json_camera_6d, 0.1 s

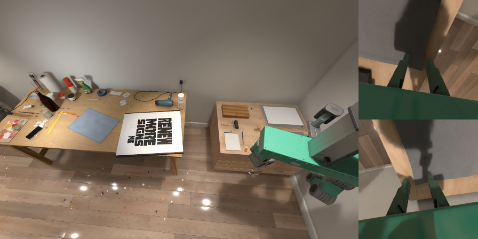R 1306 322 1459, 9 60 79, 3 -80 60, 40. L 1120 319 1467, 9 60 80, -3 80 -60, 40. Base. Camera 2040, -2 -60 -80
{"right": {"position": [1.306, 0.322, 1.459], "rotation": [-0.995, 0.036, 0.092, 0.027, -0.800, 0.600], "gripper": 0.040}, "left": {"position": [1.120, 0.319, 1.467], "rotation": [0.996, -0.031, -0.089, -0.028, 0.802, -0.597], "gripper": 0.040}, "base": [0.000, 0.000, 0.000]}

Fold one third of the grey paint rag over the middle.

{"right": {"position": [1.307, 0.336, 1.477], "rotation": [-0.995, 0.038, 0.094, 0.026, -0.802, 0.597], "gripper": 0.040}, "left": {"position": [1.121, 0.333, 1.484], "rotation": [0.995, -0.034, -0.094, -0.029, 0.803, -0.596], "gripper": 0.040}, "base": [0.000, 0.000, 0.000]}
